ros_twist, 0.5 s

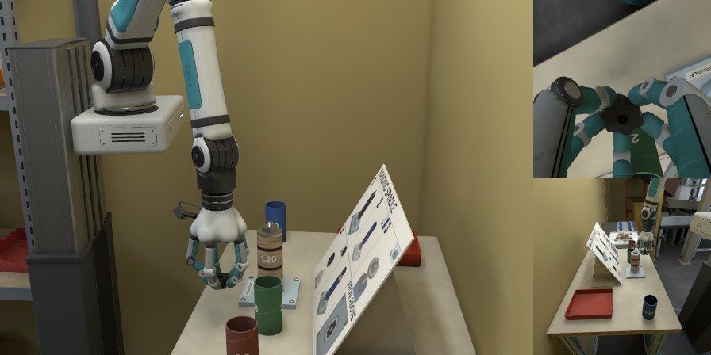R 291 -309 93, 0 0 -100, 100 4 0, 31, tips 0 -22 146, 23 -7 146, 14 20 146, -14 18 146, -21 -7 146. Camera 393 -1379 619, -1 96 -29, 100 0 -2

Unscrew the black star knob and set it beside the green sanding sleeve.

twist: {linear: {x: -0.001, y: -0.001, z: -0.110}, angular: {x: 0.00, y: 0.00, z: -0.56}}
gripper: {position: 0.016}
thumb: {thumb_x: 0.000, thumb_y: 0.004, thumb_z: -0.002}
index: {index_x: -0.006, index_y: 0.004, index_z: -0.002}
middle: {middle_x: -0.004, middle_y: -0.007, middle_z: -0.005}
ring: {ring_x: 0.005, ring_y: -0.004, ring_z: -0.004}
little: {little_x: 0.006, little_y: 0.002, little_z: -0.004}
